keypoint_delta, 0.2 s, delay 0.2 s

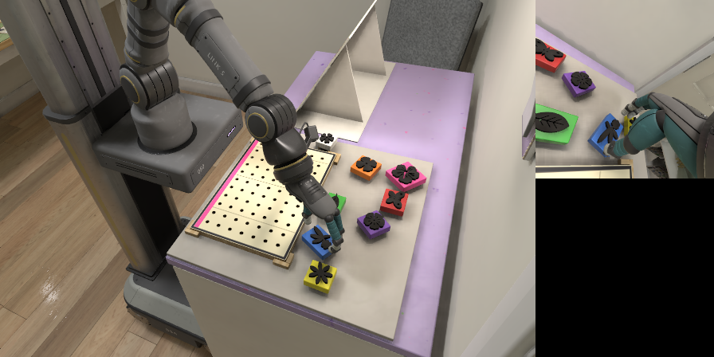R 54 544 413, 0 100 0, 60 0 -80, 57, tips 13 7 106, 18 75 106, 4 79 105. Camera 608, -5 70 71, 100 7 0

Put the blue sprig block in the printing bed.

R500501500494499508505499492t500493498i500505499m500500500
